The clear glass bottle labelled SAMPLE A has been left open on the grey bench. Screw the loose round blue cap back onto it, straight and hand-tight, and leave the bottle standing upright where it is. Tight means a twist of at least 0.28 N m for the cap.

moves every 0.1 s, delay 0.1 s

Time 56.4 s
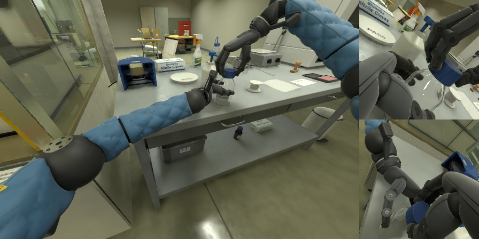C537 R545534368499600500400499507038t517522623i526574624m506579624r485573621e598520308 L544551369593523530531500405062t517490624i527411626m506411625r484411621e450546279

R499498498500516499500t502522495i499488498m500489498 Li500511500r500507500
R499499499500527499500t503527492i499485497m500488497 Li500511500r500507500
R499499499500536500500t504528491i499485496m500487497 Li500511500r500507500
R498499499500541500500t504530490i499482495m500485496r500497500 Li500511500r500507500
R498499499500543500500 Li500511500r500507500
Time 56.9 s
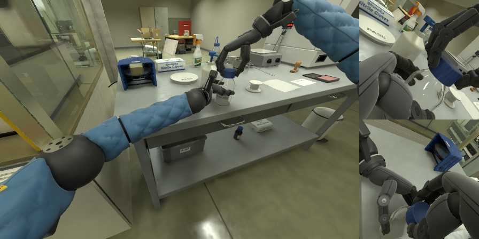C537 R545534368500600500410500543037t516523623i526574625m506578625r485571621e605521304 L544551369593523530531500405062t517490624i527411626m506411625r484411621e451546279

R499499499500543500500 Li500511500r500507500
R499499500500543500500r500496499 Li501511500r500507500
R499499500500543500500e494489501 Li501511500r500507500
R499499500499544500500 Li501511500r500507500
R499499500499544500500 Li501511500r500507500
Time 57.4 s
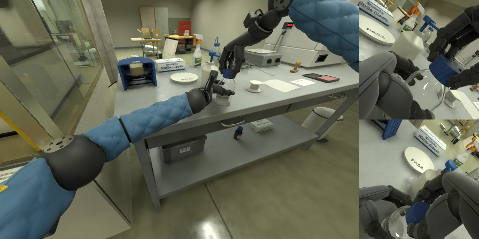C537 R544534369500600500469500595036t517523623i526573624m506578625r486568621e608518301 L545551369593523530531500405062t517490624i527411626m506411625r484411621e451546279

R499499500500543499500e475483511 Li501511500r500507500
R500499500500543499500 Li501511500r500507500
R500499500500543500500e468483512 L497499499i501510500r500507500
R500499499499541500500e466478508 Li501510500r500507500
R500499499499536500500e467474503 Li501510500r500507500
